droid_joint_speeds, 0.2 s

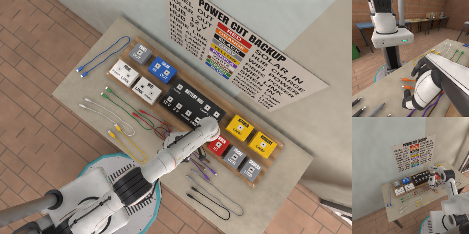R joints -6 52 78 -133 -120 94, 499 26 45, -33 -42 -85, -79 62 0, 32, tips 22 29 161, 23 101 159, 9 62 106, -14 57 94, -31 56 85. Torso joints 487. Base. Camera 529 49 1277, 7 13 -99, 86 -51 0

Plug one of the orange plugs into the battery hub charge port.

[0.00, 0.00, 0.00, 0.00, 0.00, 0.00, 0.86, 0.010, 0.056, -0.035, 0.001, -0.041, 0.002, 0.000, 0.000, 0.000, 0.000, 0.000, 0.000, 0.000, 0.000, 0.000, 0.000, 0.000, 0.000, 0.00]
